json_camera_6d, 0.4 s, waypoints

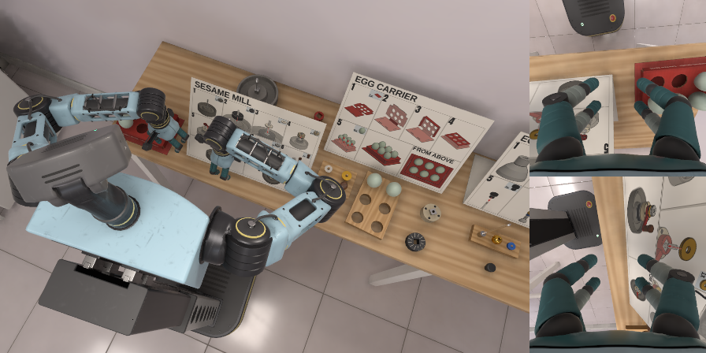R -113 -37 1169, 0 33 95, 45 -84 29, 52, tips 19 -35 131, 19 34 131, -19 34 131, -19 -35 131. L -293 -113 1191, 0 32 95, -89 -43 14, 49, tips 19 32 131, 19 -33 131, -19 -33 131, -19 33 131. Base. Camera 1235, 0 -33 -95
{"right": {"position": [-0.113, -0.037, 1.169], "rotation": [-0.893, -0.428, 0.143, 0.451, -0.843, 0.293], "gripper": 0.052, "thumb": [0.019, -0.035, 0.131], "index": [0.019, 0.034, 0.131], "middle": [-0.019, 0.034, 0.131], "ring": [-0.019, -0.035, 0.131]}, "left": {"position": [-0.293, -0.113, 1.191], "rotation": [-0.456, 0.841, -0.290, -0.890, -0.433, 0.144], "gripper": 0.049, "thumb": [0.019, 0.032, 0.131], "index": [0.019, -0.033, 0.131], "middle": [-0.019, -0.033, 0.131], "ring": [-0.019, 0.033, 0.131]}, "base": [0.000, 0.000, 0.000]}

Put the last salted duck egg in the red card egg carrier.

{"right": {"position": [-0.112, -0.036, 1.168], "rotation": [-0.892, -0.428, 0.142, 0.451, -0.843, 0.293], "gripper": 0.052, "thumb": [0.019, -0.034, 0.131], "index": [0.019, 0.035, 0.131], "middle": [-0.019, 0.034, 0.131], "ring": [-0.019, -0.034, 0.131]}, "left": {"position": [-0.292, -0.113, 1.191], "rotation": [-0.456, 0.841, -0.290, -0.890, -0.433, 0.143], "gripper": 0.049, "thumb": [0.019, 0.033, 0.131], "index": [0.019, -0.033, 0.131], "middle": [-0.019, -0.033, 0.131], "ring": [-0.019, 0.032, 0.131]}, "base": [-0.011, -0.123, -0.001]}
